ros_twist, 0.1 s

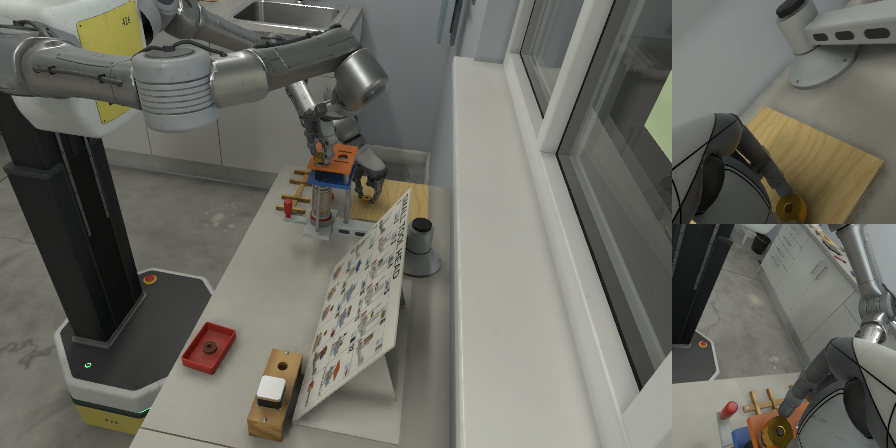R 596 -47 292, 0 1 -100, -71 71 0, 18, tips 15 27 134, 16 75 135, 7 47 80, -11 44 71. L 691 203 29, 0 0 -100, -94 34 0, 12, tips 15 -31 134, 17 -68 135, 7 -49 68, -11 -47 60. Base. Camera 779 -954 816, -12 78 -61, 98 19 5

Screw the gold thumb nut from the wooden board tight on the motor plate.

right_twist: {linear: {x: -0.001, y: -0.006, z: 0.009}, angular: {x: -0.01, y: -0.05, z: 1.38}}
right_gripper: {position: 0.018}
right_thumb: {thumb_x: 0.000, thumb_y: 0.000, thumb_z: 0.000}
right_index: {index_x: 0.000, index_y: 0.000, index_z: 0.000}
right_middle: {middle_x: 0.000, middle_y: 0.000, middle_z: 0.000}
right_ring: {ring_x: 0.000, ring_y: 0.000, ring_z: 0.000}
left_twist: {linear: {x: 0.000, y: 0.000, z: 0.000}, angular: {x: 0.00, y: 0.00, z: 0.00}}
left_gripper: {position: 0.000}
left_thumb: {thumb_x: 0.000, thumb_y: 0.000, thumb_z: 0.000}
left_index: {index_x: 0.000, index_y: 0.000, index_z: 0.000}
left_middle: {middle_x: 0.000, middle_y: 0.000, middle_z: 0.000}
left_ring: {ring_x: 0.000, ring_y: 0.000, ring_z: 0.000}
cmd_vel: {linear: {x: 0.000, y: 0.000}, angular: {z: 0.00}}
